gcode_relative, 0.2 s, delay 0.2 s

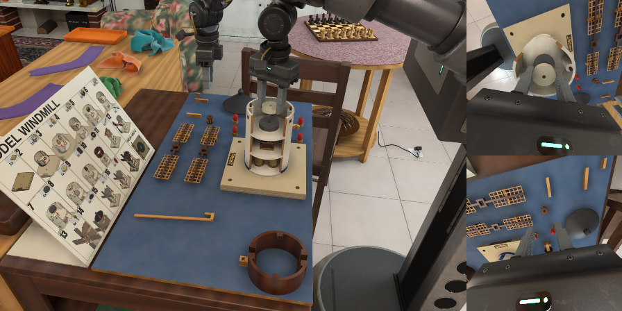R 676 -191 163, 0 0 -100, 3 -100 0, 40. L 469 19 217, 0 0 -100, 87 -49 0, 43. Base. Camera 432 808 661, 13 -78 -61, -99 -17 1

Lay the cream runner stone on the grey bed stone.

T2 G91 G1 X-0.4 Y-0.2 Z-4.4 A0.0 B0.0 C0.0 S33.2
